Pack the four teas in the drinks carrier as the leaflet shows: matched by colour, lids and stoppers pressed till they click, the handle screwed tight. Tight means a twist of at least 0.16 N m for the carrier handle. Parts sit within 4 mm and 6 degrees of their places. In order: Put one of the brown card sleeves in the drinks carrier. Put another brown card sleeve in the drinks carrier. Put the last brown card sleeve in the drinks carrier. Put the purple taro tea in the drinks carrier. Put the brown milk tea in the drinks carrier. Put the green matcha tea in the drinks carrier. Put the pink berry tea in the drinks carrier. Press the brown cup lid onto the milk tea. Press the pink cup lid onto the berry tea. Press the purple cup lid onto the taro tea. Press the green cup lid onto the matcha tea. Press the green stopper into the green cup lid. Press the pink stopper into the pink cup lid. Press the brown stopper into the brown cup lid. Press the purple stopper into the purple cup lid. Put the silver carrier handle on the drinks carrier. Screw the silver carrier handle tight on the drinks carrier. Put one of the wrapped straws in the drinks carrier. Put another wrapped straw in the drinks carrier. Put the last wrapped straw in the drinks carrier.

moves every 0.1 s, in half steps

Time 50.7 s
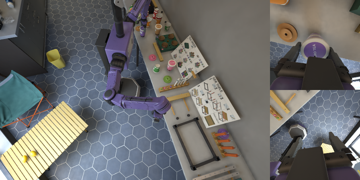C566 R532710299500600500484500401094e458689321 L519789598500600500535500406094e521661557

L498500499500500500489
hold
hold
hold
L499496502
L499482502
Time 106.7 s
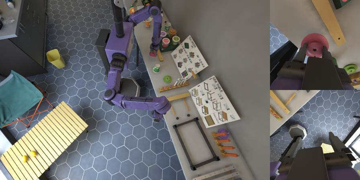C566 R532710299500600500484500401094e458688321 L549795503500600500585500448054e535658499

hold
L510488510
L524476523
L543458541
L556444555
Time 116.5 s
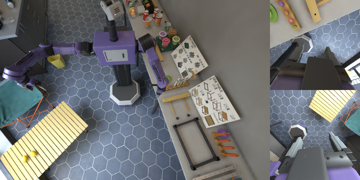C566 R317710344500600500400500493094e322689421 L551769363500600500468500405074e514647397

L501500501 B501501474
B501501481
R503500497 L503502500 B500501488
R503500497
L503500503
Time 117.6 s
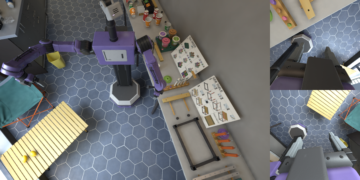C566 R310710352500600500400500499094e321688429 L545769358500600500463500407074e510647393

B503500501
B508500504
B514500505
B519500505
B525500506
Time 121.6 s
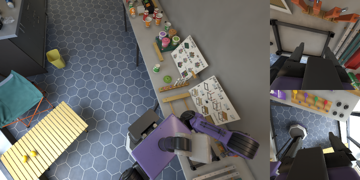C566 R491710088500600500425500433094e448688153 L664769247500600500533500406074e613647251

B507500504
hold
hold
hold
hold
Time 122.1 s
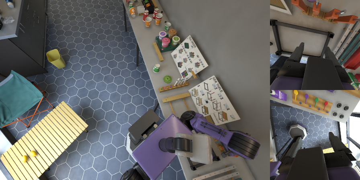C566 R492710087500600500426500433094e449688151 L664769247500600500534500406074e615647251

hold
hold
hold
hold
L512488510500488500500
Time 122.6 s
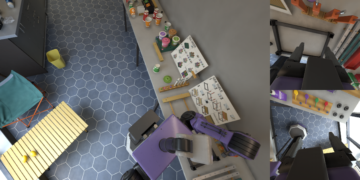C566 R493710087500600500426500433094e450688151 L664769247500600500534500406074e615647251

L525476516500474500500
L536464525500462500500
L543456530500456500503
L548454535500452500500
L550454537500450500495
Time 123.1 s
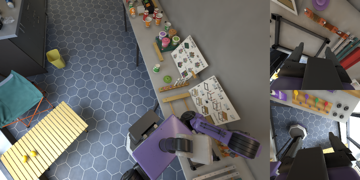C566 R493710087500600500426500433094e450688151 L672762253500600500558500418076e614646252

L555456538500448500500
L557462540500448500500
L559472541500448500500
L557480540500448500500
L559488541502448500500
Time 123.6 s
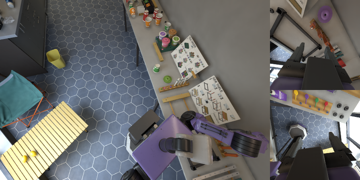C566 R493710087500600500426500433094e450688151 L683755260500600499583500444072e618647253

L561494543502450500503
L564498545500450500500
L566500546500450500494
L566500546500448498500e548532507
L566502546500448498500
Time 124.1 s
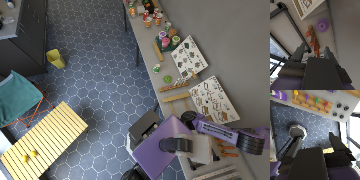C566 R493710087500600500426500433094e450688151 L696755269499600500597500476069e627652255

L564502545502448498500
L561506543502450500500
L555520540502454500500
L548540535500458500500
L534570525500468498500
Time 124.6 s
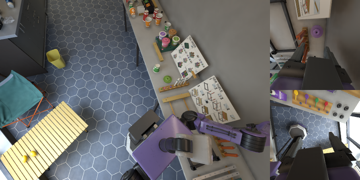C566 R493710087500600500426500433094e450688151 L707759277499600500600501508069e637660257

L521594515500476498500
L509612507500486498500
L502618502500492498500e540568496
L500620500
L498620498500498500500
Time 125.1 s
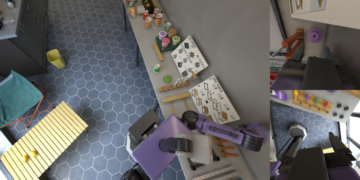C566 R493710087500600500426500433094e450688151 L709781278500600500598500517069e645672258

L498620498
L498616500
L500604500500500498500
L498586500
L498556500
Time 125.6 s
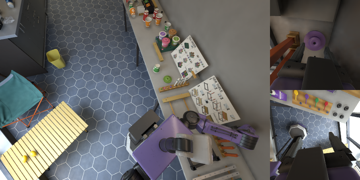C566 R493710087500600500426500433094e450688151 L709801278499600500598501518069e652687259

hold
L500510500
hold
hold
hold
L500510498
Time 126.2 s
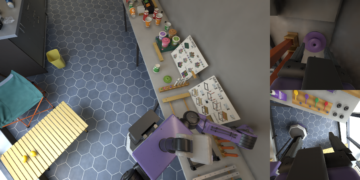C566 R493710087500600500426500433094e450688151 L709804278500600500598500518069e652689260

L499522496
L499532496
L499538496
L500538498
L500534500
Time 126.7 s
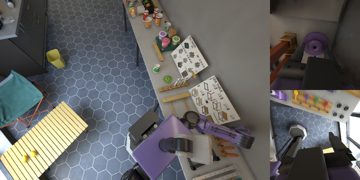C566 R493710087500600500426500433094e450688151 L708810277500600500598500518069e653694260

L500524500
hold
hold
L500502500500500500475
hold
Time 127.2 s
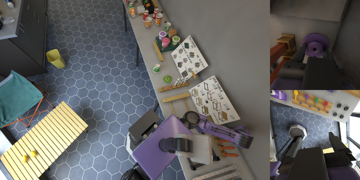C566 R493710087500600500426500433094e450688151 L709812277500600500598500518054e654696260

hold
hold
L500496500
L500478500
L500454500e490466487
L500418500
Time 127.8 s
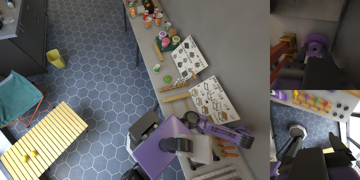C566 R493710087500600500426500433094e450688151 L709808277500600500598500518054e653694260

L500388500
L498366500
L498356500
L498352502
L498350502e452412493
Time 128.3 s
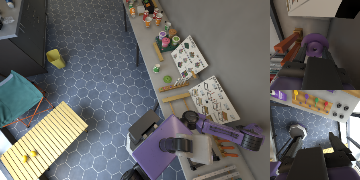C566 R493710087500600500426500433094e449688151 L709785277501600500598499518054e647676258

L498348502e450418494
L498348502e449424496
L497348505
L491350509
L475362522
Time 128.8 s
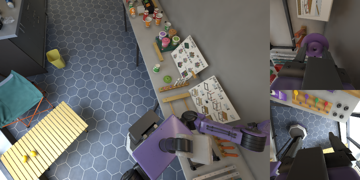C566 R493710087500600500426500433094e450688151 L708752278501600500598499518054e637660258

L455382535
L428418558
L406452575e437444510
L390484588e441454511
L385504593e447460512
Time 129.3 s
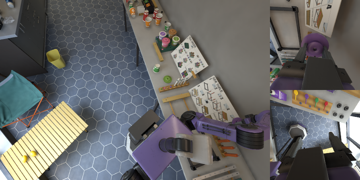C566 R493710087500600500426500433094e450688151 L692739291501600500598499518054e625647260

L387526591
L394540585
L410544571
L429538554
L457526533
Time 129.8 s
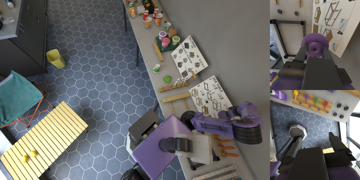C566 R493710087500600500426500433094e450688151 L674746305500600499598500518054e619642265

hold
hold
hold
hold
hold
B499500500
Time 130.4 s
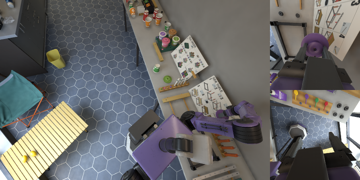C566 R493710087500600500426500433094e450688151 L672747306500600500598500518054e619642266

B496500498
B491500496
B486500494
B481500492
B476500490
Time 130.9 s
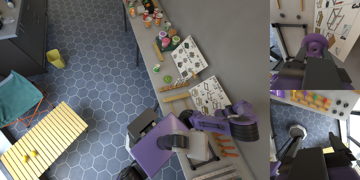C566 R487710092500600500425500434094e444688157 L670747308500600500599500516054e616642268

B472500488
B467500487
B463501485
B459501483
B455501482
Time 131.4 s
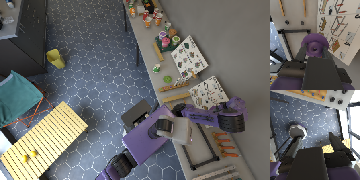C566 R465710108500600500421500438094e426688175 L660747315500600500599500511054e604642278

B451501482
B447501479
R499498502 B444501478
L498500501 B441501476
B438501475
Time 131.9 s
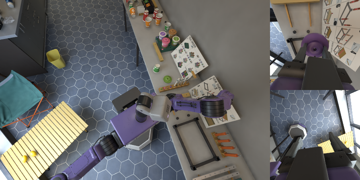C566 R435710137500600500417500445094e401688206 L645747327500600500600500503054e586642294

B435502474
B433502473
B431502473
B429502473
B428502471
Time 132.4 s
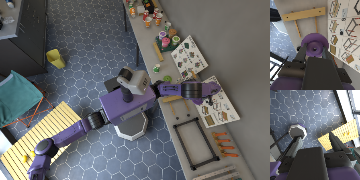C566 R399710176500600500411500454094e373688249 L628747343500600500600500492054e566642317

R499500503 L501500502 B427502471
B426502471
B425502471
R501498502 B425502470
B425502470
